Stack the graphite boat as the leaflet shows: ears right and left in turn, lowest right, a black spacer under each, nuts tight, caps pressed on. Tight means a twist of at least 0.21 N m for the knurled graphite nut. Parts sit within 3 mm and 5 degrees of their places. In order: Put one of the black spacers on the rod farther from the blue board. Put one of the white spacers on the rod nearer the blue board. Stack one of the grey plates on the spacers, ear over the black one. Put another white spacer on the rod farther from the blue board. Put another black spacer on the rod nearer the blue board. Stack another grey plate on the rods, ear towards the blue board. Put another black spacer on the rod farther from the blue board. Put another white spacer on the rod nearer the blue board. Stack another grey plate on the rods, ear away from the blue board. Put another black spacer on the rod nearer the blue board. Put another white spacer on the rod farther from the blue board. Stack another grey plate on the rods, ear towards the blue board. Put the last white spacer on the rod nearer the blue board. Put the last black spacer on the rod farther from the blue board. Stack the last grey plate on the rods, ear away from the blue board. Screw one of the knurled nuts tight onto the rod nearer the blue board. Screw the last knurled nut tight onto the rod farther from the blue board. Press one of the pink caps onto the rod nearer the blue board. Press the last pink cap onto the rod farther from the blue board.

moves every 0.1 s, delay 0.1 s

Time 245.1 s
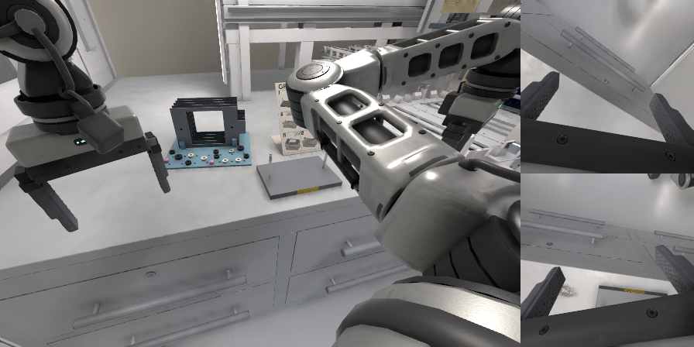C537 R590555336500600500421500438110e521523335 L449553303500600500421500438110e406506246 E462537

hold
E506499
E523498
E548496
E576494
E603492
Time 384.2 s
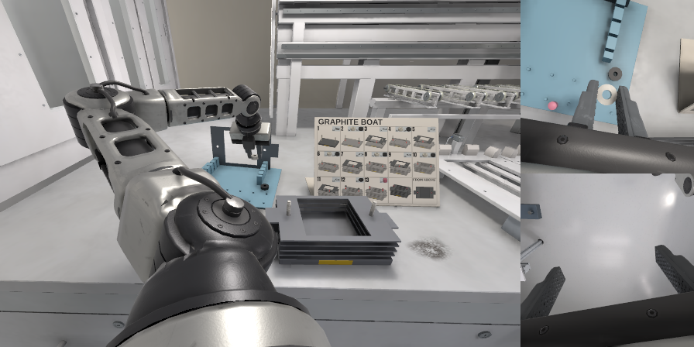C528 R561559098500600500477500597110e589527161 L495564407507587548599499487023e438517332 E577528

L518492459500481500500e505492502
L520502455501482500500e507496505
L522509453501484500500e512497509
L523512452500484500500e517500514
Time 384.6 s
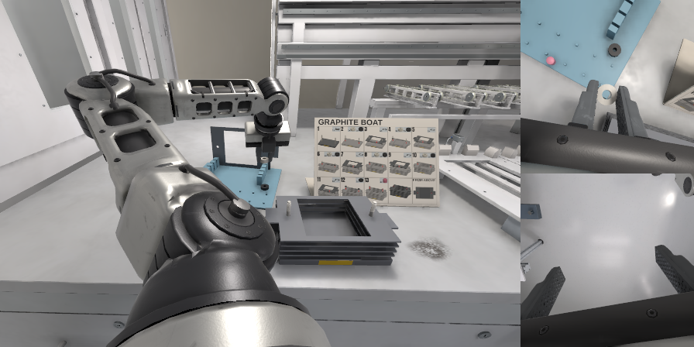C528 R561559098500600500477500597110e589527161 L503561389493587549599500514023e440513332 E577528

L523512452500484500500e522504519
L523513452501484501500e528509524
L523513452501485501500e535510526
L523512453501485500500e540509525
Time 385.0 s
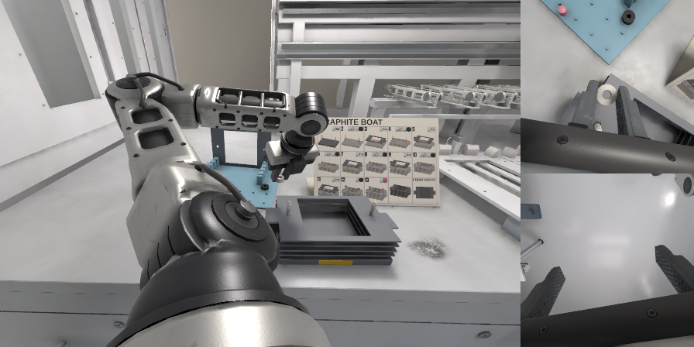C528 R561559098500600500477500597110e589527161 L513566368481586548593500537023e449514340 E577528

L518510461500488500500e538510520
L513508472499491500500e529513515
L507505486499495500500e517509508
Le506504503
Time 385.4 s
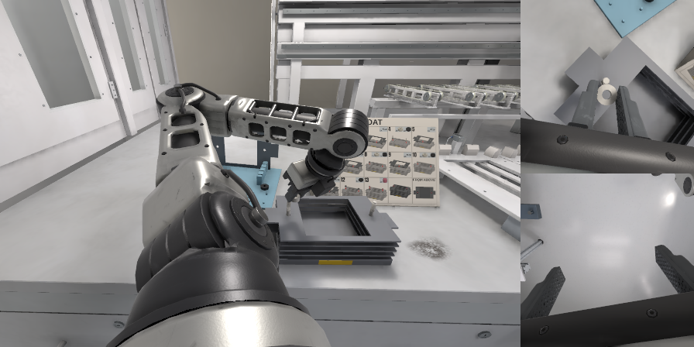C528 R561559098500600500477500597110e588527161 L520569354473585545586500552023e465519349 E577528

L500501499
hold
L500501500
L497502505
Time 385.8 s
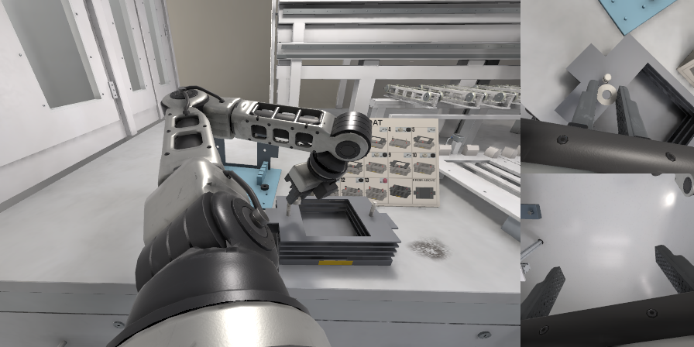C528 R561559098500600500477500597110e589527161 L520570353473585545586500552023e466520349 E577528

L494503510e491485493
L493503511e490481491
L493503510e492482491
L496504507e495490495
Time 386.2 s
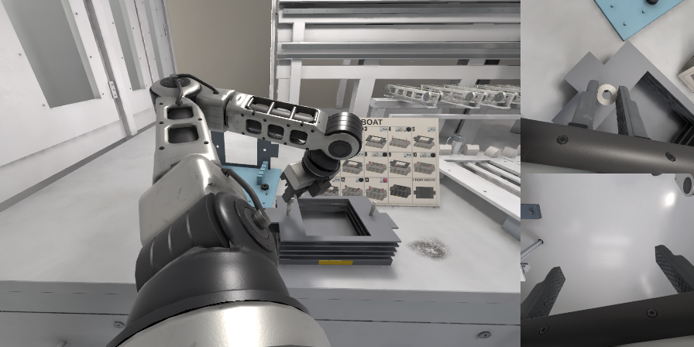C528 R561559098500600500477500597110e589527161 L517571357473585545586500552023e463514347 E577528

L499505503e499498499
L500506500
L500506499
L500508500
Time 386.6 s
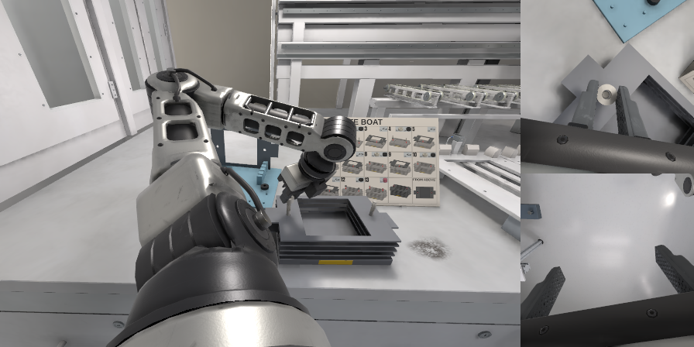C528 R561559098500600500477500597110e588527161 L517573359473585545586500552023e462512346 E577528

L500512500
L500518500
L500521500
L500518500
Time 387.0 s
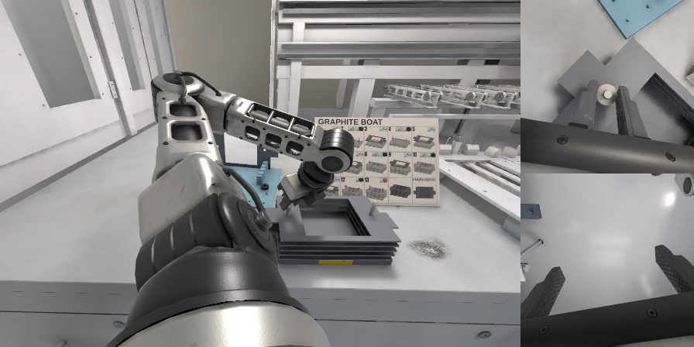C528 R561559098500600500477500597110e588527161 L517581359473585545586500552023e463514347 E577528

L500512499
L500506499
L500502500500500500514
L500500500500500500513
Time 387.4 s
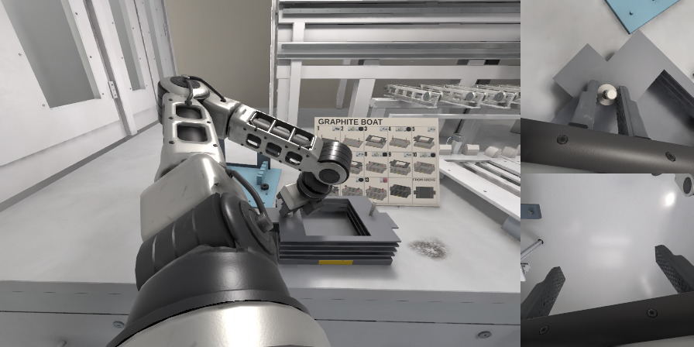C528 R561559098500600500477500597110e589527161 L517584358473585545586500552023e464514348 E577528

hold
L500500500
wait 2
L500488500
L498476502
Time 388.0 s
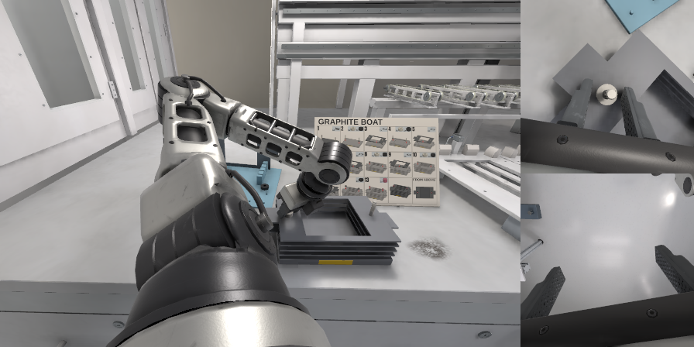C528 R561559098500600500477500597110e588527161 L517584358473585545586500552036e464514347 E577528

L490469510
L480470520
L470482529500499500500
L463497536e472483475
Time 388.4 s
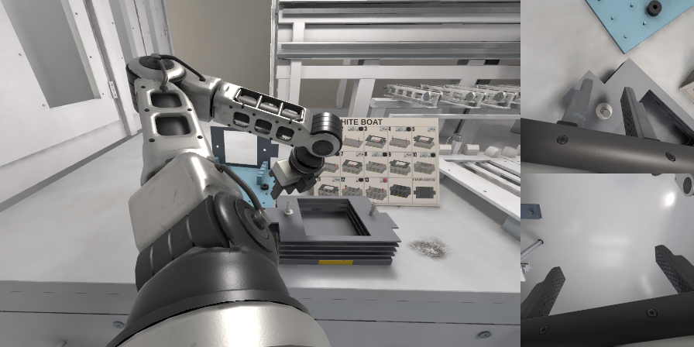C528 R561559098500600500477500597110e589527161 L511571364473585545586500552036e457507342 E577528

L460503539500499500500e475489477
L460504539e480492480
L459504539500499500500e484495484
L459504539e488498488
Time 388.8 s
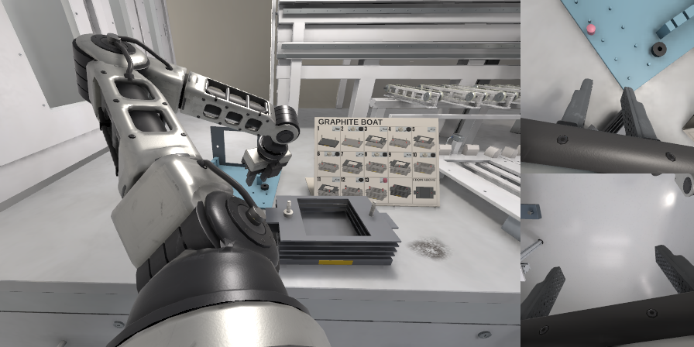C528 R561559098500600500477500597110e589527161 L493573381473585544585500553036e447501332 E577528

L459505538e490501491
L459506537
L458507537501499500500
L458508536
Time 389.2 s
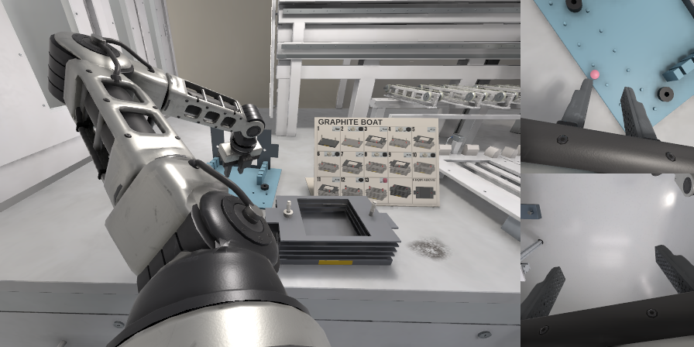C528 R561559098500600500477500597110e589527161 L475575397472586544584500554036e442501327 E577528

L458509535
L457510535500499500500
L457511535
L457511534
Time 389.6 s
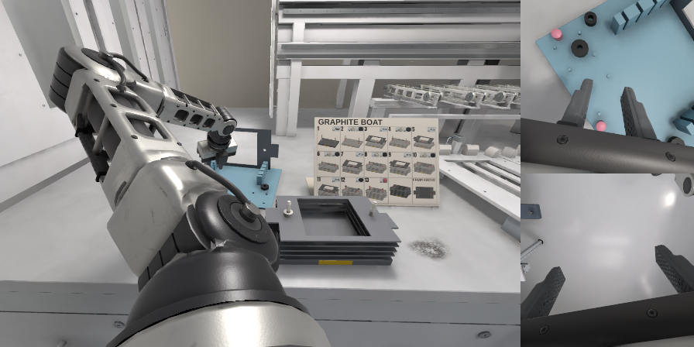C528 R561559098500600500477500597110e588527161 L456579412472586543583500555036e441505328 E577528

L458511533
L459512533
L462518532500499501500
L467524528
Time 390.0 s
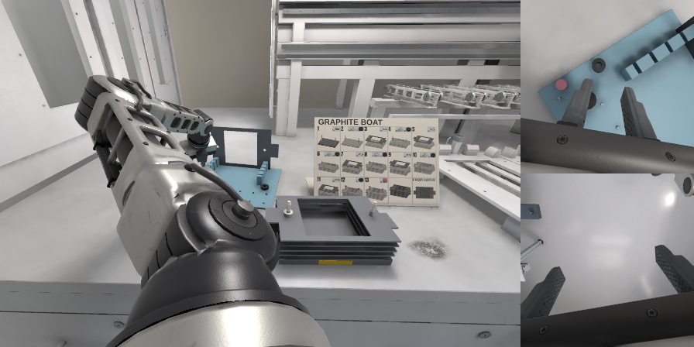C528 R561559098500600500477500597110e589527161 L437584427472586543583500555036e442514334 E577528

L480525518
L493522508501500500500
L500514502
hold
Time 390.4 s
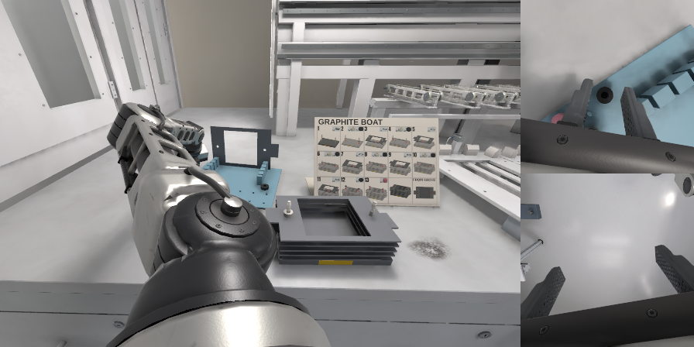C528 R561559098500600500477500597110e588527161 L429594433471585543583500556036e446525340 E577528

hold
hold
L501507500
L501515500
L501518500
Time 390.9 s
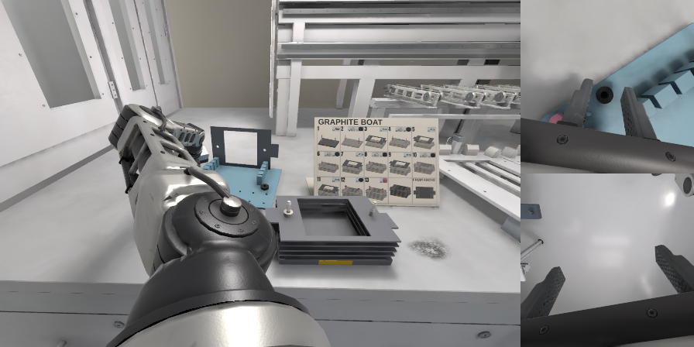C528 R561559098500600500477500597110e589527161 L429596433471585543583500556036e446526341 E577528

L501516500
L501510500
L500503500
hold
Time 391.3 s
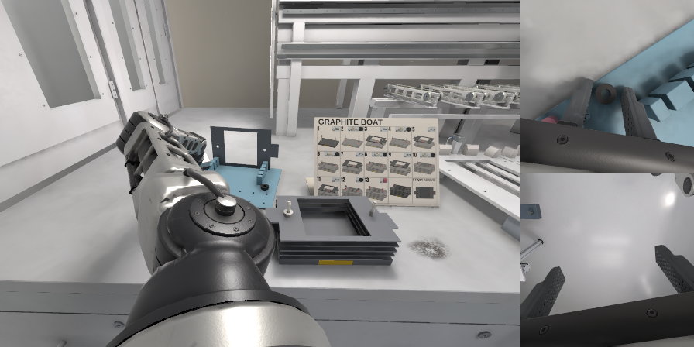C528 R561559098500600500477500597110e589527161 L430602433471585543583500556036e448529342 E577528

L499500500500500500464
hold
hold
hold
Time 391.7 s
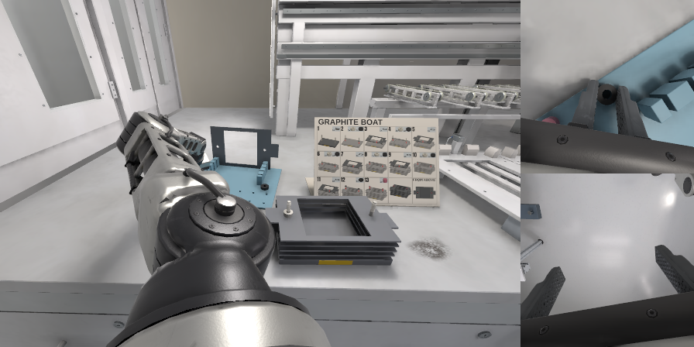C528 R561559098500600500477500597110e589527161 L430602433471585543583500556022e448529342 E577528

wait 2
L500489500
L503477498
L513469492499502500500
L526466485499506499500
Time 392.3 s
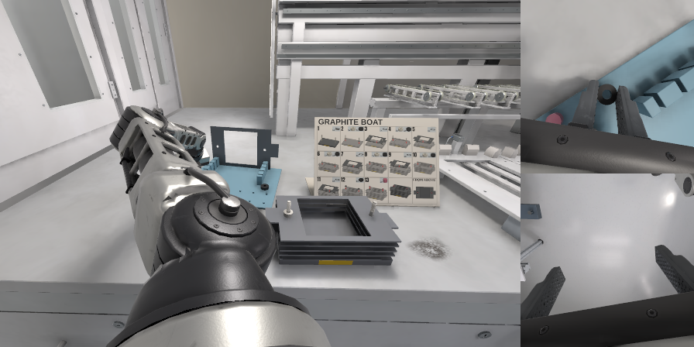C528 R561559098500600500477500597110e589527161 L431596432471585543583500556022e446526341 E577528

L537471479498508499500
L543478475498509499500
L547483473498510500500
L547483473497510500500
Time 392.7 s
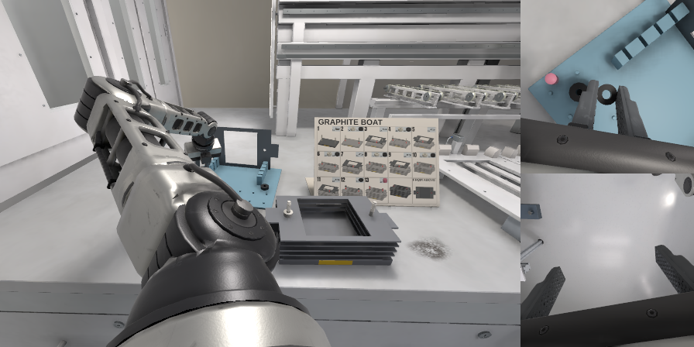C528 R561559098500600500477500597110e589527161 L447584423477586545589501545022e441514334 E577528

L547483473497510499500
L547484472497510499500
L547484472497510499500
L547484473497510499500
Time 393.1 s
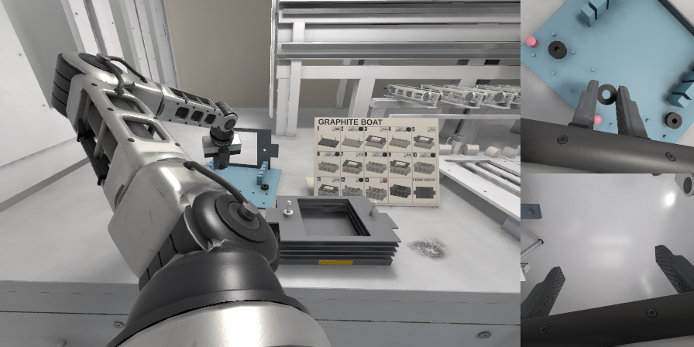C528 R561559098500600500477500597110e589527161 L467576411484588545595502531022e440506329 E577528

L547484473498511499500e500496497
L547485472498511499500
L548486472498512499500
L549489472498513499500
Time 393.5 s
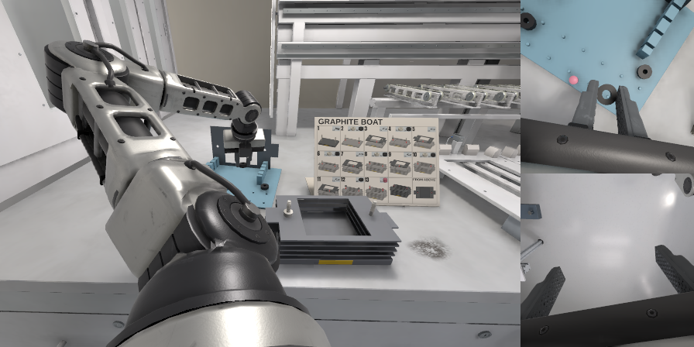C528 R561559098500600500477500597110e589527161 L487569399491589545599502516022e440503327 E577528

L549493472499514499500
L549495472500515499500
L550498472501517499500
L550501472501518499500
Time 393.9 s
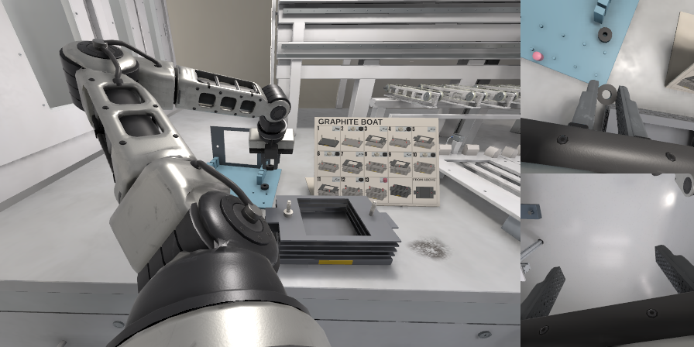C528 R561559098500600500477500597110e589527161 L509566387502589545600501494022e444503330 E577528

L550503473501518498500
L550503472501518498500
L550504472502519498500
L550504471502519499500
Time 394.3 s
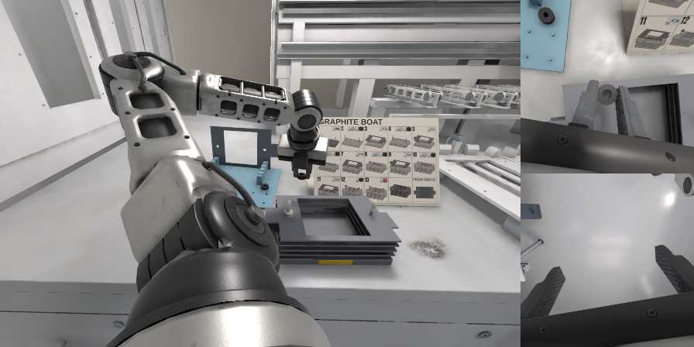C528 R561559098500600500477500597110e589527161 L531567375516588544594500467022e451506337 E577528

L550504471502519499500e527525524
L550504471502519498500e531533524
L550504472502519498500
L548504472502519499500
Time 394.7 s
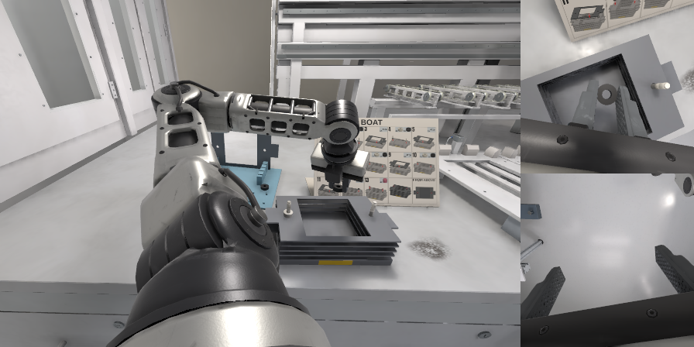C528 R561559098500600500477500597110e589527161 L555569361531586540579499439022e467522350 E577528

L539503477501515499500
L528502484501510499500
L514501492501506499500
hold
